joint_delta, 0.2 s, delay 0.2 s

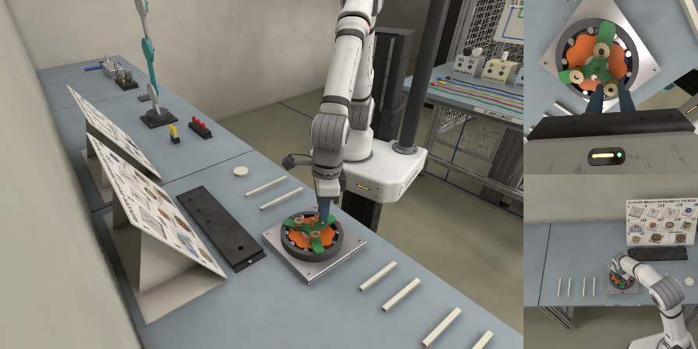R joints -18 18 115 0 47 -109, 492 145 86, 0 0 -100, -79 -61 0, 24. Torso joints 455. Camera 1033 436 619, -61 -55 -56, -65 76 -4

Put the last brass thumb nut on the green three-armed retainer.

R500507505500488500487
